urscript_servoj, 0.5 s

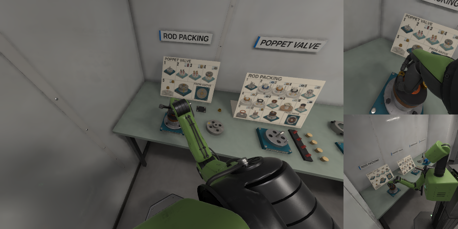R joints 16 13 116 -85 42, 570 -233 109, 30 19 -93, 81 -57 14, 8, tips 17 31 106, 18 63 109, 7 45 62, -10 43 56. Torso joints 726. Base. Head -26 49. Camera 121 -34 629, 59 -29 -75, -44 -90 0
servoj([0.2721, 0.2235, 2.0254, -1.4795, 0.7408])
rq_move(234)
set_thumb([0.017, 0.031, 0.106])
set_index([0.018, 0.063, 0.109])
set_middle([0.007, 0.045, 0.062])
set_ring([-0.010, 0.043, 0.056])
set_torso([0.726])
set_base([0.000, 0.000, 0.0000])
set_head([-0.4511, 0.8491])

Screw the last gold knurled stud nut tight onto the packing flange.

servoj([0.4893, 0.1807, 1.9236, -1.7877, 0.2837])
rq_move(180)
set_thumb([0.015, 0.017, 0.107])
set_index([0.016, 0.078, 0.108])
set_middle([0.007, 0.043, 0.072])
set_ring([-0.010, 0.041, 0.064])
set_base([0.000, 0.000, -0.0004])
